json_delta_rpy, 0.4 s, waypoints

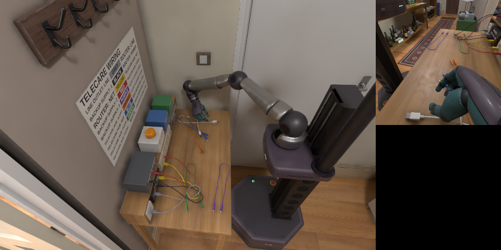R 459 -271 876, -57 2 -82, 3 100 0, 15, tips 15 26 124, 15 67 125, 7 43 74, -10 40 66, -22 39 59. Base. Camera 394 685 1845, 14 -67 -73, -99 -13 -6

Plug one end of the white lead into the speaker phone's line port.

{"arm": {"position": {"x": -9.8, "y": -30.6, "z": -30.6}, "rotation": {"roll": -0.2, "pitch": 0.8, "yaw": 10.7}, "thumb": {"thumb_x": 0.1, "thumb_y": 0.0, "thumb_z": 0.0}, "index": {"index_x": -0.1, "index_y": 0.3, "index_z": 0.0}, "middle": {"middle_x": 0.0, "middle_y": -0.1, "middle_z": 0.0}, "ring": {"ring_x": -0.1, "ring_y": 0.0, "ring_z": 0.3}, "little": {"little_x": 0.2, "little_y": -0.7, "little_z": -0.2}}, "base": {"forward": 0.0, "left": 0.1, "turn_left": 0.0}}
